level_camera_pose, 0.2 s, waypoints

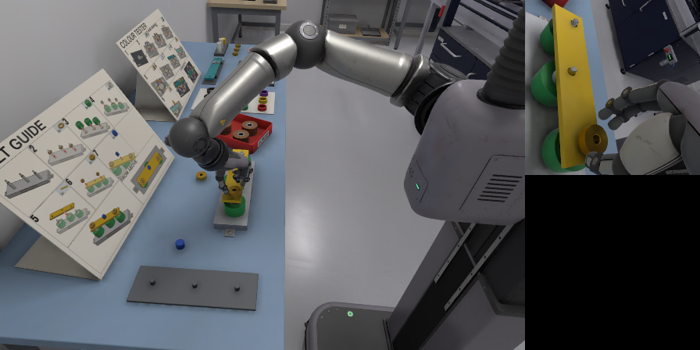R -53 492 550, 1 100 0, 75 -1 66, 32, tips 9 18 104, 22 62 106, 6 62 105, -9 36 47. Base. Camera 1396, 2 64 77, 100 -3 0
R487623387501600500575499566032t500500500i500500500m500500500r500500500 B500500500

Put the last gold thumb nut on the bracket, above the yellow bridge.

R483618393500600500541500591043t502493500i499505499m499505500r501498506
